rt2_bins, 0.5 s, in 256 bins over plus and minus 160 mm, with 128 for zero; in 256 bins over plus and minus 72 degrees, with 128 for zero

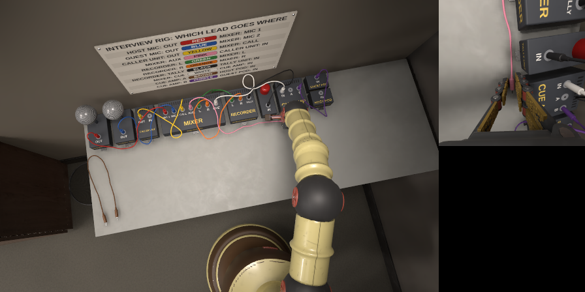R 737 -8 23, 20 -4 -98, 96 20 19, 18. Base. Camera 327 219 1294, 21 3 -98, 11 -99 -1

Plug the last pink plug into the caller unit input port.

0 126 127 126 124 145 128 221 128 128 128
